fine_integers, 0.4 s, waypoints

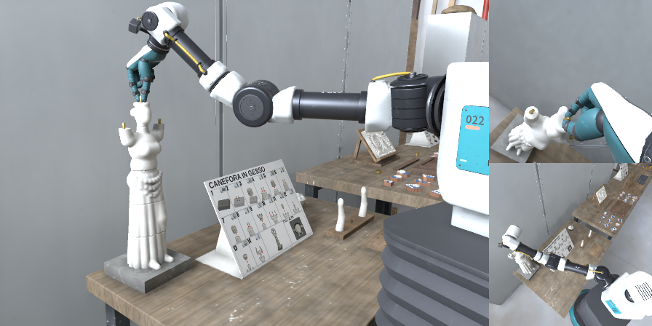R 412 -738 515, 0 0 -100, 41 -91 0, 0, tips 15 38 124, 16 56 126, 7 45 63, -10 43 56, -22 41 51. Base. Camera 736 331 585, -51 -83 -22, -86 52 1
41208,-73828,51525,-30685,-6653,-50,0,1454,3794,12428,1607,5556,12555,667,4472,6281,-992,4300,5565,-2165,4133,5114,0,0,0

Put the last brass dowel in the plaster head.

41262,-73838,51747,-30683,-6655,-41,0,1473,3578,12431,1585,5776,12566,661,4487,6346,-1003,4323,5522,-2127,4132,5124,-4,-18,6
